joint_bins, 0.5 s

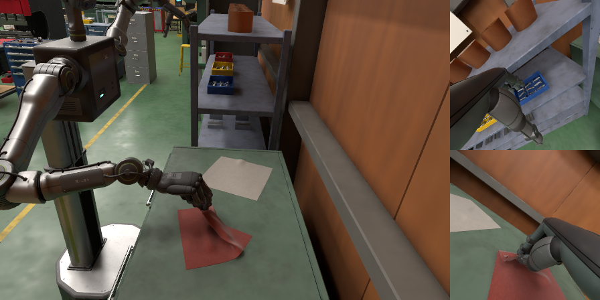R joints -1 65 108 40 -32 28, 629 -566 1132, 52 2 -86, 86 3 52, 0, tips 18 45 149, 27 58 149, 9 58 149, -12 51 67, -26 50 60. L joints 42 117 130 111 -78 48, 400 407 1497, 0 0 -100, -100 0 0, 114, tips 18 13 147, 25 -124 148, 5 -125 149, -15 -125 145, -33 -123 122. Torso joints 896. Camera 681 -1287 1707, 0 88 -47, 100 2 5

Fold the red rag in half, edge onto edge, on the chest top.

109 131 123 169 166 80 0 128 128 128 128 128 128 128 128 128 128 128 128 128 128 128 127 129 128 128 129 127 255 128 128 128 128 128 128 128 128 128 128 128 128 128 128 128 128
